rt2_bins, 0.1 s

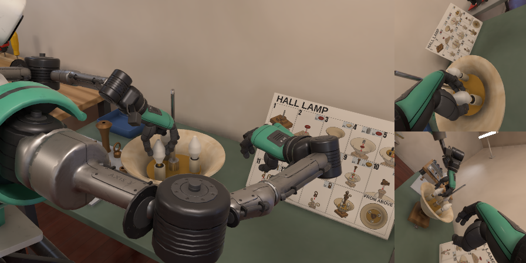R 490 -340 992, 34 47 -81, 0 86 50, 28, tips 15 25 124, 24 68 125, 6 69 125, -10 40 66, -21 39 60. L 435 -77 928, 6 14 -99, -91 42 1, 27, tips 15 -23 124, 24 -65 125, 6 -66 125, -10 -42 56, -22 -42 51. Base. Camera -200 -813 1504, 64 61 -47, 69 -72 1

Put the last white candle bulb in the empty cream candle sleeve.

0 128 128 128 128 128 128 179 128 128 128 128 128 128 128 128 128 128 128 128 128 128 128 128 128 127 128 128 128 222 128 128 128 128 128 128 128 128 128 128 128 128 128 128 128 128 128 128
